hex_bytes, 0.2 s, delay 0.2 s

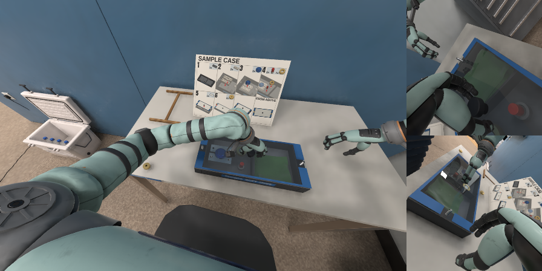R 457 420 241, 0 100 1, -87 -1 49, 43, tips 13 12 105, 18 67 105, 3 67 105. L 176 476 260, 0 99 14, -99 -2 14, 47, tips 13 -9 104, 18 -69 105, 4 -69 105. Base. Head 14 49. Camera 1401, -2 80 59, 100 2 0

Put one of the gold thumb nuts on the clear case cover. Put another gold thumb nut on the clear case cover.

7DE94B8008048097D97278047F480080180F8008008008007FF8A46EC81B8857FE68B800800800800800800800800800800800800800800
